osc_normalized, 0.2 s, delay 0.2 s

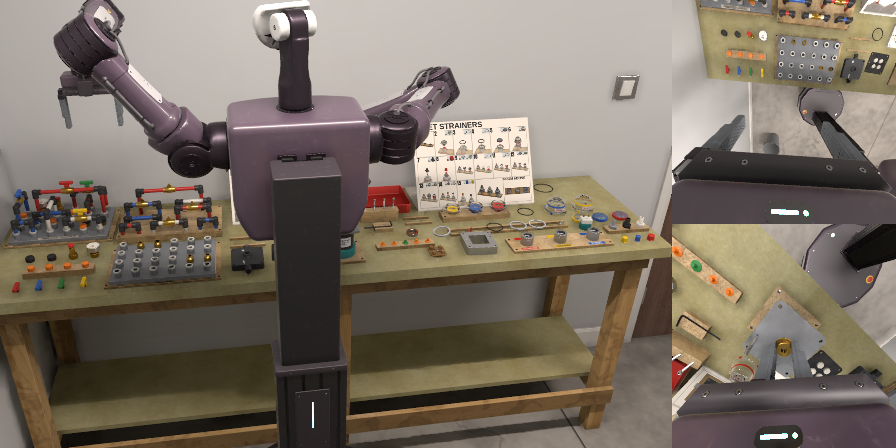R 411 -162 128, 0 0 -100, -71 71 0, 20. L 313 466 497, 0 0 -100, 0 -100 0, 110. Base. Camera -1292 133 1064, 86 -14 -49, -16 -99 0

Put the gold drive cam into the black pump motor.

[-0.004, -0.002, -0.023, 0.000, 0.000, 0.000, 1.00, -0.003, 0.000, 0.001, 0.000, 0.000, 0.000, -1.00, 0.000, 0.000, 0.000]
